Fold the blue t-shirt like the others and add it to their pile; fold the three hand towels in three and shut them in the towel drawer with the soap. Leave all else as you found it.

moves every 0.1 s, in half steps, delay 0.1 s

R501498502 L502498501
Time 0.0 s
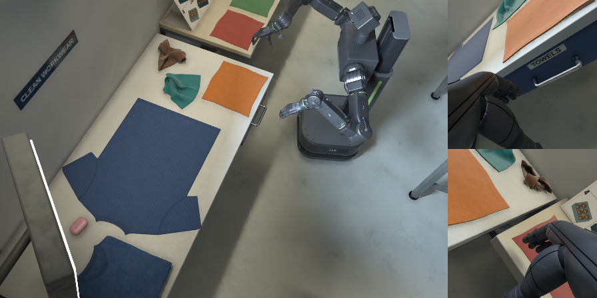C560 R561932672500600500400500507081t513490603i518589604m503589605r489590602l476588586e624896736 L597948563500600500600500493081t513510603i518411604m503410605r489410602l476412586e681934528

E491498
E467493
E434486
E401479
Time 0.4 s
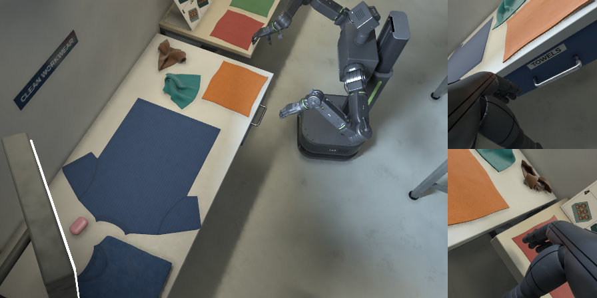C560 R561932673500600500400500507081t513490603i518589604m503589605r489590602l476588586e624896736 L597948563500600500600500493081t513510603i518411604m503410605r489410602l476412586e681934528

L502498502 E376474
E363471
E366472
E383475
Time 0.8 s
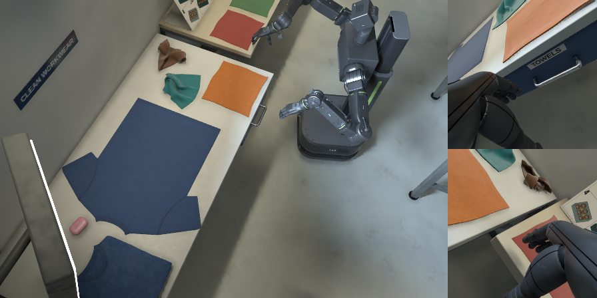C560 R561932673500600500400500507081t513490603i518589604m503589605r489590602l476588586e624896736 L597948563500600500600500493081t513510603i518411604m503410605r489410602l476412586e681934528

R503500501 E414482
E450490
hold
hold
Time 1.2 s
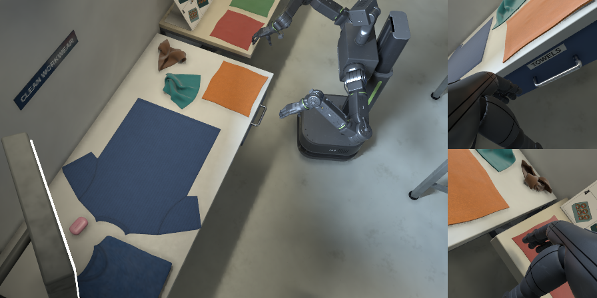C560 R561932673500600500400500507081t513490603i518589604m503589605r489590602l476588586e624896736 L597948563500600500600500493081t513510603i518411604m503410605r489410602l476412586e681934528

hold
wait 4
R501492502 L501492502
R501484502e499488498 L501484502e500486500
R503474500e499476498 L502474503e500474500
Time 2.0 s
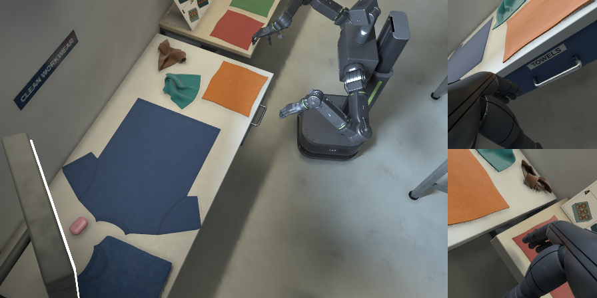C560 R561932673500600500400500507081t513490603i518589604m503589605r489590602l476588586e624896736 L597948563500600500600500493081t513510603i518411604m503410605r489410602l476412586e681934528

R504464502e500464500 L504464502e500462500
R504454502e500456500 L504454502e500454500
R502442503e500448500 L503442500e497446500
R501434502e500440497 L501432502e494438499
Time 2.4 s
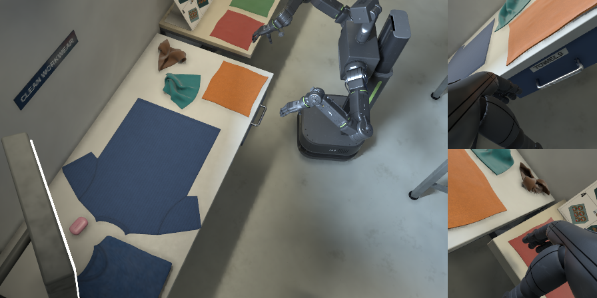C560 R561928672500600500400500507081t513490603i518589604m503589605r489590602l476588586e624891736 L597944563500600500600500493081t513510603i518411604m503410605r489410602l476412586e681929528

R501434502e500440497 L501432502e497438500
R501434502e500440497 L501434502e497438500
R501438502e499444498 L501438502e497440500
R501440502e499444498 L501440502e500440500
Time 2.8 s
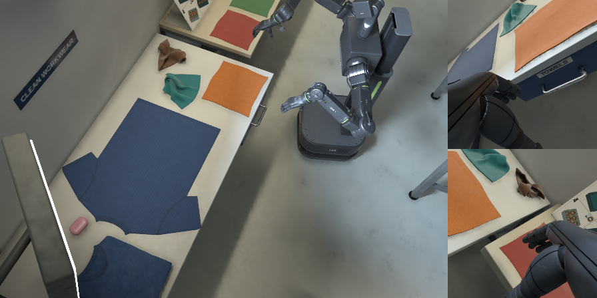C560 R561917672500600500400500507081t513490603i518589604m503589605r489590602l476588586e624882736 L597933563500600500600500493081t513510603i518411604m503410605r489410602l476412586e681920528

R503442500e499444498 L502442503e500440500
R504440502e500442500 L504440502e500440500
R504438502e500442500 L504438502e500440500
R502440503e500442500 L503440500e500440500
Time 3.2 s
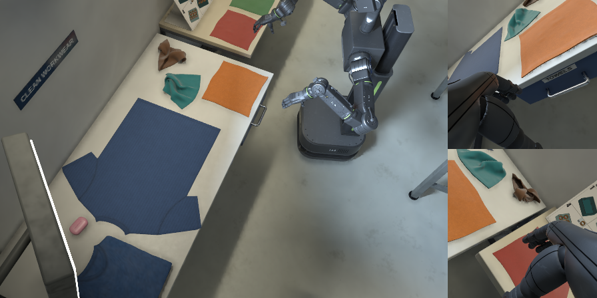C560 R561907672500600500400500507081t513490603i518589604m503589605r489590602l476588586e624873736 L597924563500600500600500493081t513510603i518411604m503410605r489410602l476412586e681911528

R501440502e499442498 L501440502e497440500
R501442502e499442498 L501442502e500440500
R501440502e499442498 L501438502e500438500
R502438503e499440498 L501438502e500438500
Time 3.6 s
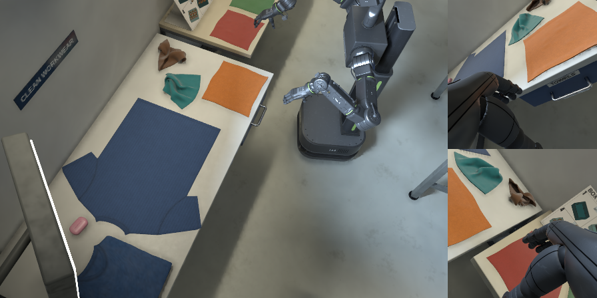C560 R561898672500600500400500507081t513490603i518589604m503589605r489590602l476588586e624863736 L597915563500600500600500493081t513510603i518411604m503410605r489410602l476412586e681902528

R504436502e499440498 L502436503e497436500
R504438502e499440498 L502438503e500438500
R501436502e499440498 L504436502e499436498
R501440502e499442498 L503438500e500438500
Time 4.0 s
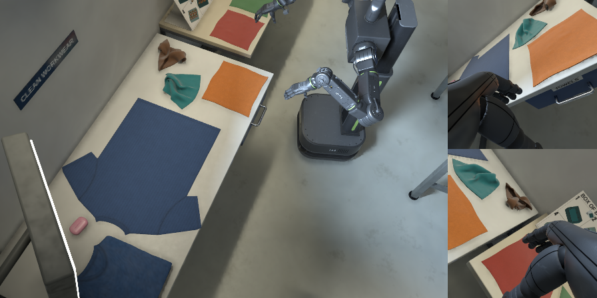C560 R561888672500600500400500507081t513490603i518589604m503589605r489590602l476588586e624854736 L597905563500600500600500493081t513510603i518411604m503410605r489410602l476412586e681892528

R501440502e499442498 L503440500e500438500
R504438502e499440498 L501438502e497438500
R504440502e500440500 L502438503e497438500
R502438503e500440500 L502438503e497438500
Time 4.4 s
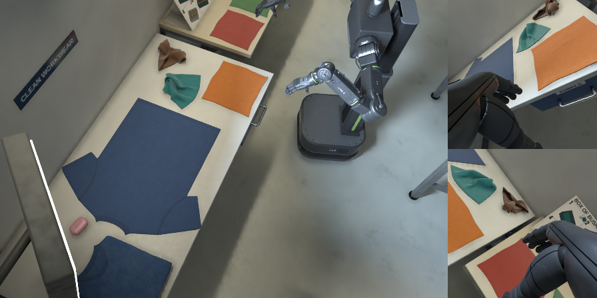C560 R561879672500600500400500507081t513490603i518589604m503589605r489590602l476588586e624844736 L597896563500600500600500493081t513510603i518411604m503410605r489410602l476412586e681882528

R502440503e499442498 L502438503e500438500
R502440503e499442498 L501438502e500438500
R502438503e499442498 L501438502e500438500
R502438503e499440498 L503438500e500438500
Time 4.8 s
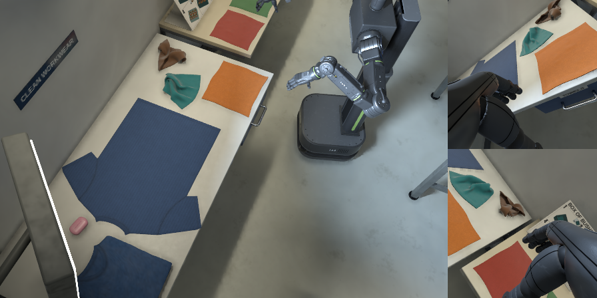C560 R561870672500600500400500507081t513490603i518589604m503589605r489590602l476588586e624835736 L597886563500600500600500493081t513510603i518411604m503410605r489410602l476412586e681873528

R501442502e499442498 L504442502e500440500
R503448500e499444498 L504448502e503444500
R504458502e497454500 L502458503e503450500
R504470502e497466500 L502468503e500462500
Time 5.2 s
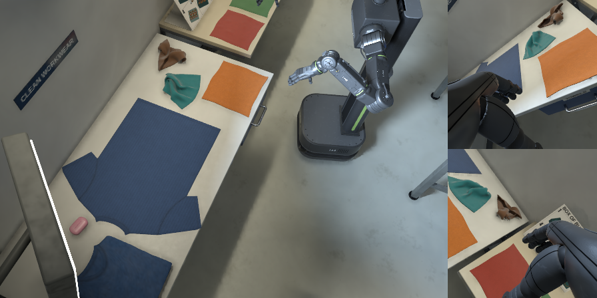C560 R561861672500600500400500507081t513490603i518589604m503589605r489590602l476588586e624826736 L597877563500600500600500493081t513510603i518411604m503410605r489410602l476412586e681864528

R502482503
hold
L501494502
hold
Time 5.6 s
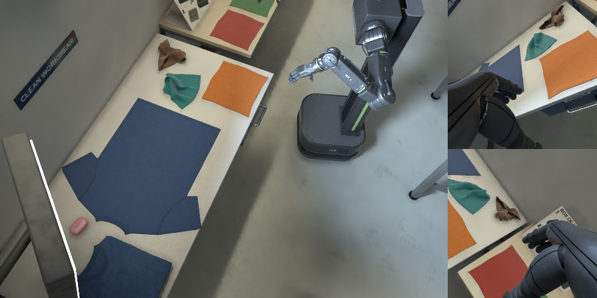C560 R561857672500600500400500507081t513490603i518589604m503589605r489590602l476588586e624821736 L597874563500600500600500493081t513510603i518411604m503410605r489410602l476412586e681860528

hold
hold
E503500
E520500
E548502
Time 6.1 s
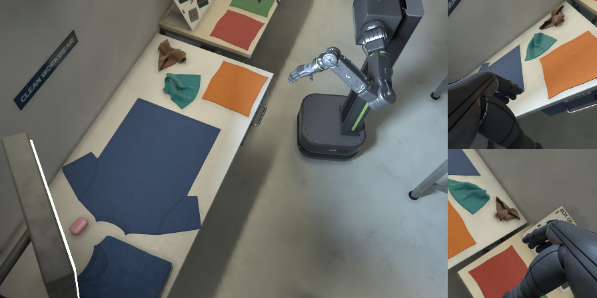C560 R561857672500600500400500507081t513490603i518589604m503589605r489590602l476588586e624821736 L597873563500600500600500493081t513510603i518411604m503410605r489410602l476412586e681859528

E582503
E613505
E635506
E646506
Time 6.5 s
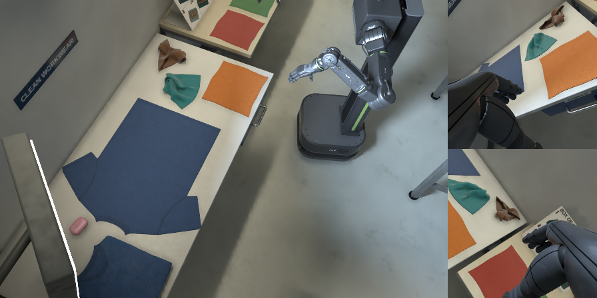C560 R561857672500600500400500507081t513490603i518589604m503589605r489590602l476588586e624821736 L597873563500600500600500493081t513510603i518411604m503410605r489410602l476412586e681859528

E644506
E630505
E605504
E571503
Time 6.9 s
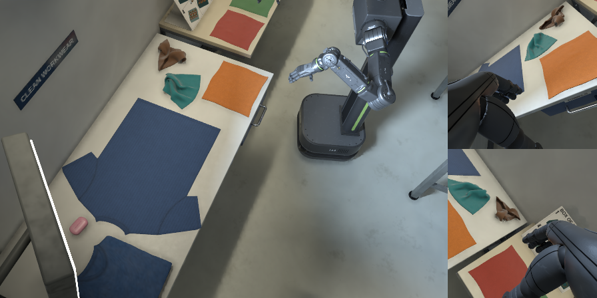C560 R561857672500600500400500507081t513490603i518589604m503589605r489590602l476588586e624821736 L597873563500600500600500493081t513510603i518411604m503410605r489410602l476412586e681859528

hold
hold
hold
hold
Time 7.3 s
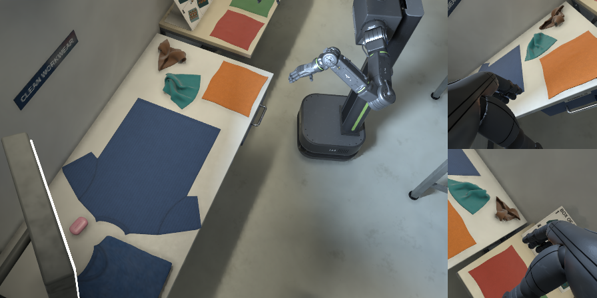C560 R561857672500600500400500507081t513490603i518589604m503589605r489590602l476588586e624821736 L597873563500600500600500493081t513510603i518411604m503410605r489410602l476412586e681859528

L504498502
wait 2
B500501500
B501503499
B502507499
B503511498
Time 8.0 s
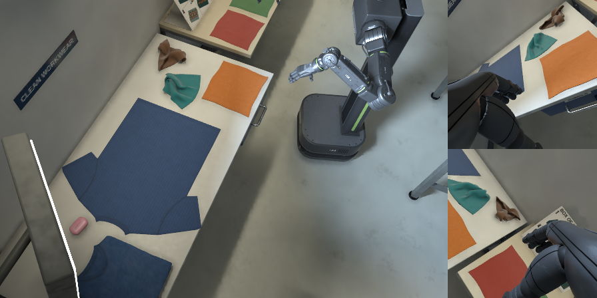C560 R561857672500600500400500507081t513490603i518589604m503589605r489590602l476588586e624821736 L597873563500600500600500493081t513510603i518411604m503410605r489410602l476412586e681859528

B504515497
B505518497
B506522497
B507525496
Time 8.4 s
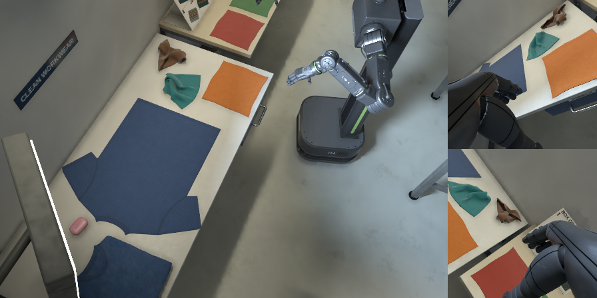C560 R559857667500600500400500508081t513490603i518589604m503589605r489590602l476588586e623821731 L594873558500600500600500492081t513510603i518411604m503410605r489410602l476412586e678859522

B509529495
B510532494
B510535493
B511538493
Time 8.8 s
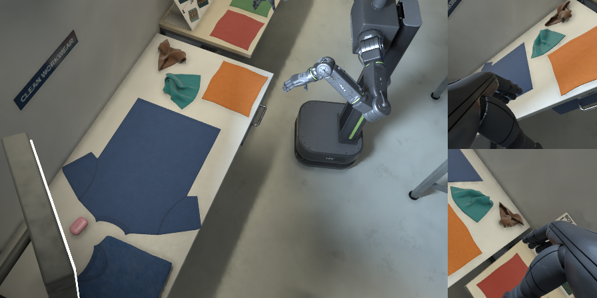C560 R555857658500600500400500509081t513490603i518589604m503589605r489590602l476588586e619821720 L589873548500600500600500491081t513510603i518411604m503410605r489410602l476412586e672859511

B512542493
B513545493
B513547492
B514549491
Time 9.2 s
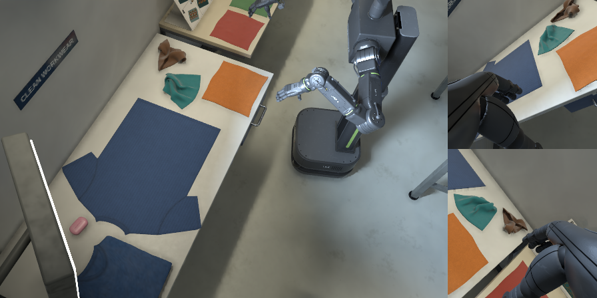C560 R549857644500600500401500511081t513490603i518589604m503589605r489590602l476588586e614821704 L580873533500600500599500489081t513510603i518411604m503410605r489410602l476412586e662859494

B515552490
B516555490
B517557490
B517558490
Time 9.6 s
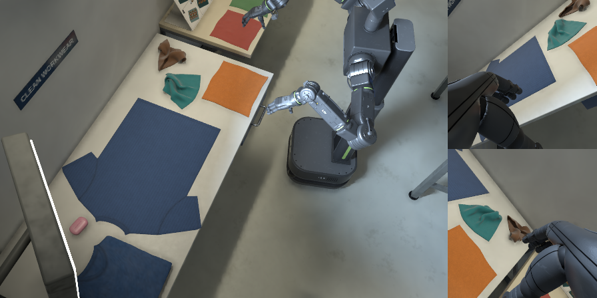C560 R540857627500600500401500514081t513490603i518589604m503589605r489590602l476588586e608821685 L569873515500600500599500486081t513510603i518411604m503410605r489410602l476412586e650859474

B517560490
B518562489
B519563489
B519564489
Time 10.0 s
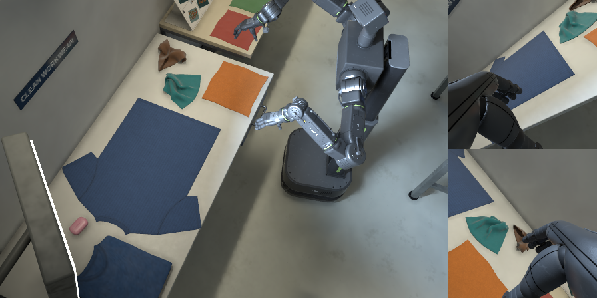C560 R530857606500600500401500517081t513490603i518589604m503589605r489590602l476588586e599821663 L555873494500600500599500483081t513510603i518411604m503410605r489410602l476412586e634859451

B519565489
B519566488
B520567488
B520568488
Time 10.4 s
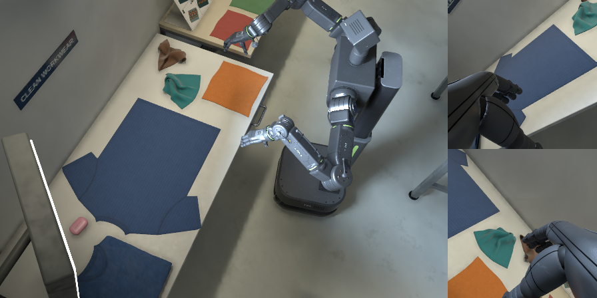C560 R518857585500600500402500520081t513490603i518589604m503589605r489590602l476588586e589821640 L539873472500600500598500479081t513510603i518411604m503410605r489410602l476412586e617859426

B520567488
B519567488
B519567488
B519567488
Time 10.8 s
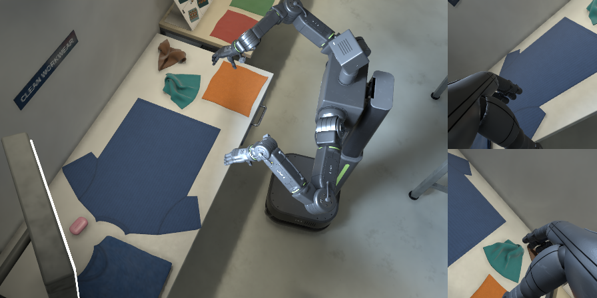C560 R505857563500600500403500524081t513490603i518589604m503589605r489590602l476588586e578821615 L521874449500600500597500476081t513510603i518411604m503410605r489410602l476412586e598859401

B519566489
B519565489
B519564489
B519562489
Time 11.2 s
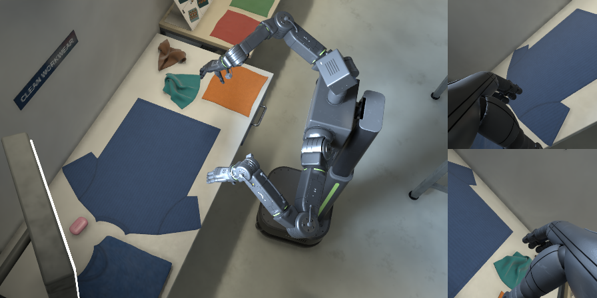C560 R491857542500600500404500527081t513490603i518589604m503589605r489590602l476588586e566821592 L504873428500600500596500473081t513510603i518411604m503410605r489410602l476412586e579859377

B518561489
B517559489
B517558490
B516556491
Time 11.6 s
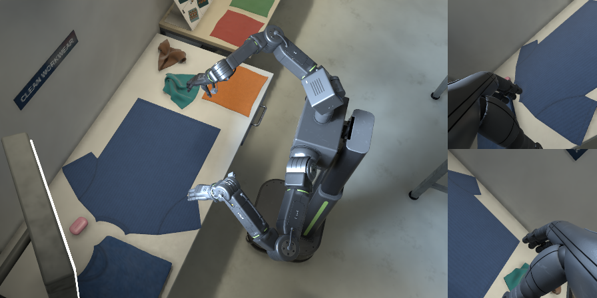C560 R478857524500600500405500531081t513490603i518589604m503589605r489590602l476588586e555821571 L487873409501600500595500469081t513510603i518411604m503410605r489410602l476412586e560859355

B515553491
B515551491
B514549491
B513546492
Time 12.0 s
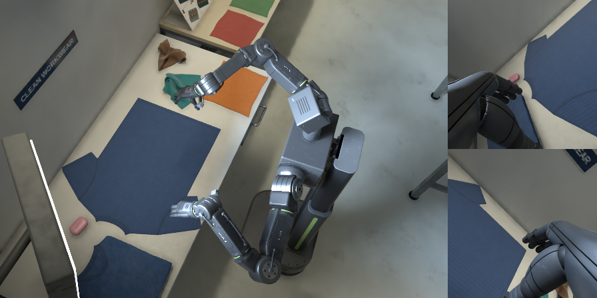C560 R466857507500600500406500533081t513490603i518589604m503589605r489590602l476588586e544821553 L472873392500600500594500467081t513510603i518411604m503410605r489410602l476412586e543859337

B513543492
B512540493
B510537494
B509533494
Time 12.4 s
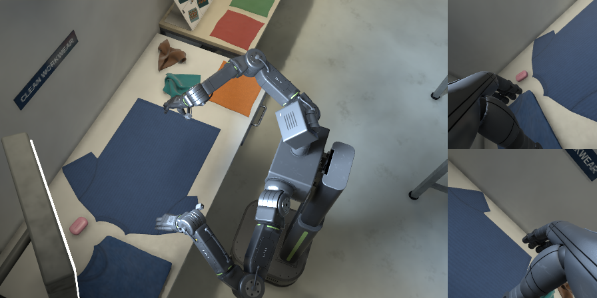C560 R456857495500600500406500535081t513490603i518589604m503589605r489590602l476588586e535821538 L459873380500600500594500465081t513510603i518411604m503410605r489410602l476412586e529859322

B509530494
B508527495
B507524496
B506520497
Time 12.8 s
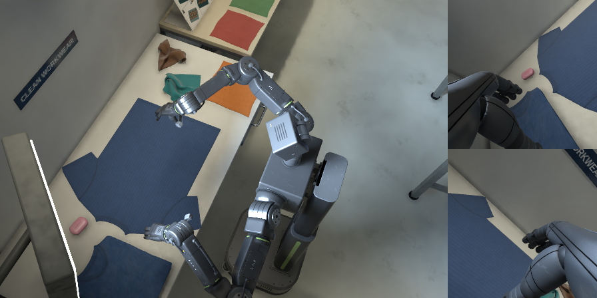C560 R448857486500600500407500537081t513490603i518589604m503589605r489590602l476588586e528821528 L450873371500600500593500463081t513510603i518411604m503410605r489410602l476412586e519859312

B505517497
B503513498
B502509498
B502505499
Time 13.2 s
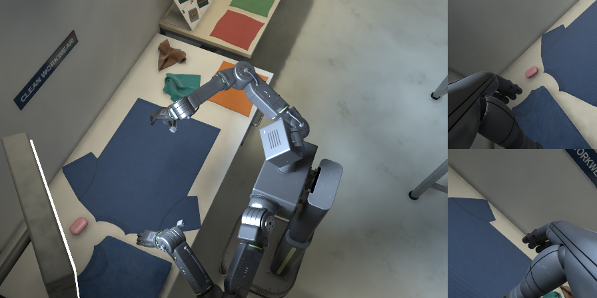C560 R444857481501600500407500538081t513490603i518589604m503589605r489590602l476588586e524821522 L444874366501600500593500462081t513510603i518411604m503410605r489410602l476412586e513859307

hold
hold
hold
hold
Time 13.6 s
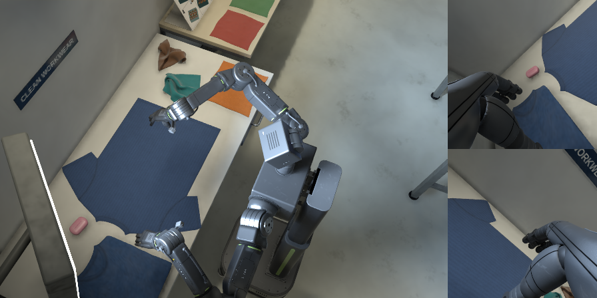C560 R443857480500600500407500538081t513490603i518589604m503589605r489590602l476588586e523821521 L443873365500600500593500462081t513510603i518411604m503410605r489410602l476412586e512859306

hold
hold
hold
hold
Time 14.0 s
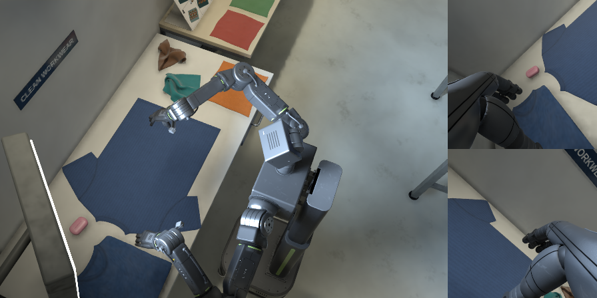C560 R443857480500600500407500538081t513490603i518589604m503589605r489590602l476588586e523821521 L443873365500600500593500462081t513510603i518411604m503410605r489410602l476412586e512859306

E496503
E477517
E450537
E428552
E426553
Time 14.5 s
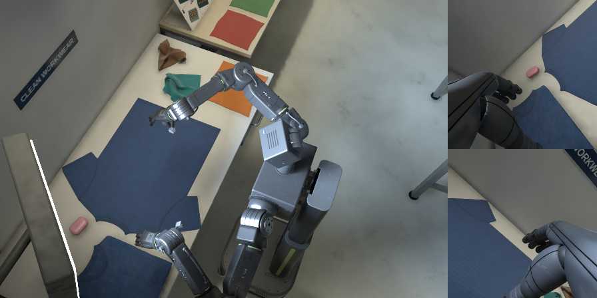C560 R443857480500600500407500538081t513490603i518589604m503589605r489590602l476588586e523821521 L443873365500600500593500462081t513510603i518411604m503410605r489410602l476412586e512859306

E447538
hold
hold
hold
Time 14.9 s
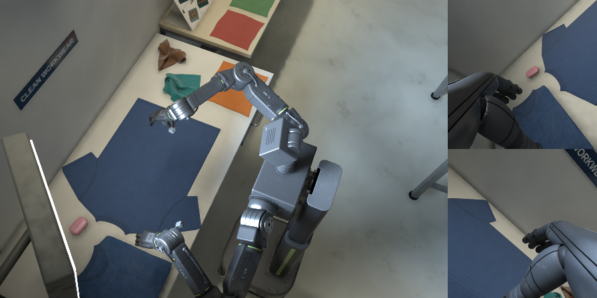C560 R443857480500600500407500538081t513490603i518589604m503589605r489590602l476588586e523821521 L443873365500600500593500462081t513510603i518411604m503410605r489410602l476412586e512859306

hold
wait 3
L502502500
L502512500500496498500
L500530498498494498500e500512502
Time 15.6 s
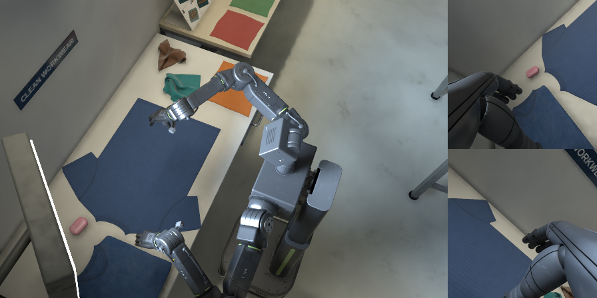C560 R443857480500600500407500538081t513490603i518589604m503589605r489590602l476588586e523821521 L443874365500600500593500462081t513510603i518411604m503410605r489410602l476412586e512859306

L498552498497490496500e501520504
L496574499497486494500e501532506
L496596503495484493500e501540508
L501614508495484493500e502548512
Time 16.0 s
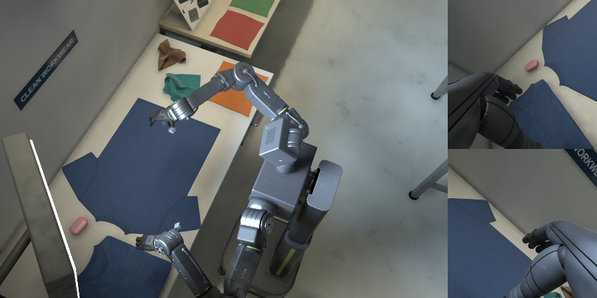C560 R443857480500600500407500538081t513490603i518589604m503589605r489590602l476588586e523821521 L442882364503600499595497468081t513510603i518411604m503410605r489410602l476412586e512862306

L508630521495486493500e499554516
L516640534495488493500e498562521
L526646552495492493500e495568525
L535646569e492570532
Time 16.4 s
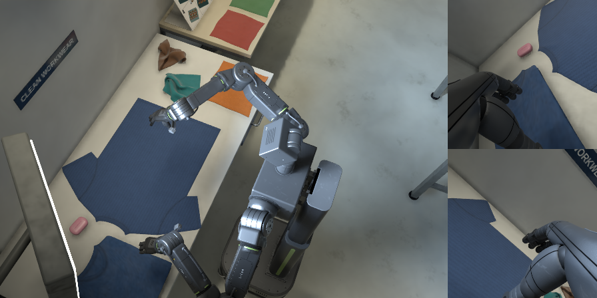C560 R443857480500600500407500538081t513490603i518589604m503589605r489590602l476588586e523821521 L443903367508600496597491476081t513510603i518411604m503410605r489410602l476412586e513871308

L545642587496502499500e489572537
L556632601498508502500e486572543
L566618614501514504500e484568546
L572602623503518506500e482564546
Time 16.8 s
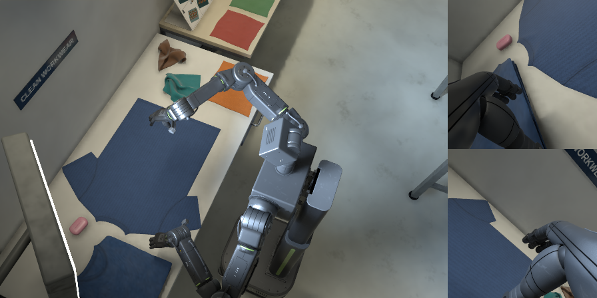C560 R443857480500600500407500538081t513490603i518589604m503589605r489590602l476588586e523821521 L450926380509599493596489475081t513510603i518411604m503410605r489410602l476412586e511882313

L578586624505522507500e481556548
L579570619508522509500e480548546
L578554610510522508500e481540542
L571540597510522508500e481532538
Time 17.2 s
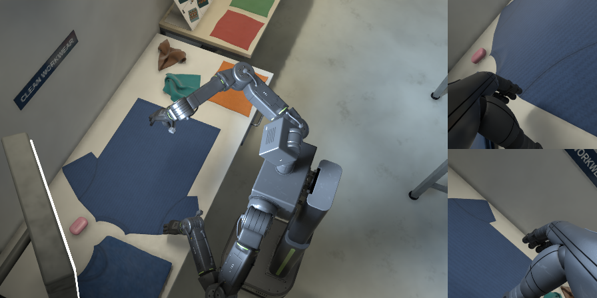C560 R443857480500600500407500538081t513490603i518589604m503589605r489590602l476588586e523821521 L461940399505600495593494465081t513510603i518411604m503410605r489410602l476412586e508891321

L564528580509520506500e484526532
L552520561507516505500e486520525
L536512542507512503500e489512516
L523506524e494506509
